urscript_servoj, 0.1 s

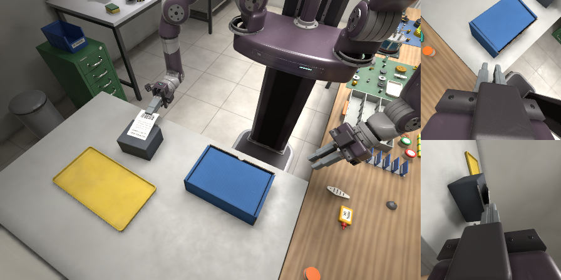R joints 53 57 64 59 -61 -87 -90, 455 -384 94, 99 15 -6, 5 1 100, 0. L joints 25 27 31 112 -88 -41 15, 432 200 174, 42 -52 -74, -78 -62 0, 16. Torso joints 780. Base. Camera 857 102 710, -52 -29 -80, -49 87 0
servoj([0.9201, 0.9921, 1.1207, 1.0301, -1.0684, -1.5175, -1.5733]) # right
rq_move(254) # right
servoj([0.4354, 0.4686, 0.5362, 1.9607, -1.5315, -0.7095, 0.2657]) # left
rq_move(212) # left
set_torso([0.780])
set_base([0.000, 0.000, 0.0000])

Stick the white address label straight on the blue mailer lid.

servoj([0.9190, 0.8205, 1.1973, 1.1697, -1.0668, -1.5391, -1.6121]) # right
rq_move(255) # right
servoj([0.3697, 0.5019, 0.5160, 1.9188, -1.5134, -0.6982, 0.3078]) # left
